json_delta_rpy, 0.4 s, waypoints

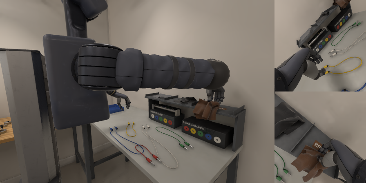R 713 -136 241, -21 -2 -98, 97 10 -21, 0, tips 16 43 122, 21 58 125, 4 58 125, -12 53 122, -28 54 109. L 383 322 163, 17 -4 -98, -96 23 -17, 26, tips 15 -26 124, 21 -68 125, 4 -67 125, -13 -68 122, -28 -70 110. Base. Camera -24 -542 432, 51 85 -15, 86 -52 -2

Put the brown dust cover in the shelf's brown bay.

{"right": {"position": {"x": 18.9, "y": 0.3, "z": -2.0}, "rotation": {"roll": 0.5, "pitch": -2.2, "yaw": 0.0}, "thumb": {"thumb_x": 1.2, "thumb_y": 12.0, "thumb_z": -5.0}, "index": {"index_x": -0.9, "index_y": -8.4, "index_z": -3.2}, "middle": {"middle_x": 0.6, "middle_y": -4.6, "middle_z": -2.2}, "ring": {"ring_x": 0.0, "ring_y": 0.2, "ring_z": -0.8}, "little": {"little_x": 0.1, "little_y": 0.9, "little_z": 0.0}}, "left": {"position": {"x": 0.5, "y": 0.2, "z": -0.4}, "rotation": {"roll": 0.0, "pitch": 0.2, "yaw": 0.1}, "grip": 0.28, "thumb": {"thumb_x": -0.6, "thumb_y": 0.1, "thumb_z": -0.2}, "index": {"index_x": -0.1, "index_y": -0.2, "index_z": -0.3}, "middle": {"middle_x": 0.0, "middle_y": -0.4, "middle_z": -0.3}, "little": {"little_x": 0.1, "little_y": -0.2, "little_z": 0.0}}}
